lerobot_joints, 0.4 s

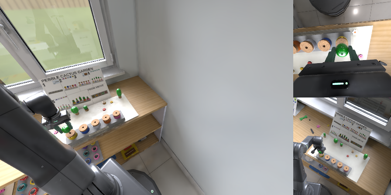R joints 0 30 103 0 47 22, 459 -67 129, 0 0 -100, 38 93 0, 40. Torso joints 405. Base. Camera -120 -67 702, 43 -59 -69, -81 -59 0
{"j1.pos": 0.2, "j2.pos": 29.5, "j3.pos": 103.3, "j4.pos": -0.2, "j5.pos": 47.2, "j6.pos": 22.0, "grip.pos": 37, "t1.pos": 405.0, "forward.pos": 0.0, "left.pos": 0.0, "turn_left.pos": 0.0}

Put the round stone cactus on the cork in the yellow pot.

{"j1.pos": 0.3, "j2.pos": 29.8, "j3.pos": 103.1, "j4.pos": -0.1, "j5.pos": 47.1, "j6.pos": 21.9, "grip.pos": 28, "t1.pos": 405.0, "forward.pos": 0.0, "left.pos": 0.0, "turn_left.pos": 0.0}
